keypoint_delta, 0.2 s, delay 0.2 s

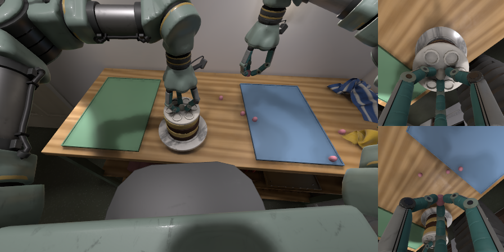R 216 287 449, 0 100 0, 5 0 -100, 14, tips 0 -16 145, 12 6 145, -13 7 145. L -25 336 324, 0 100 0, 95 0 -30, 20, tips 0 18 146, 16 -10 146, -14 -10 146. Base. Camera 511, 0 81 58, 100 0 0

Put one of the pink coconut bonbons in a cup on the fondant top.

R472500487502500486500500513t501516492i484489489m516488489 L455453494510500498491500504t500505500i504498500m495497500 B500500500
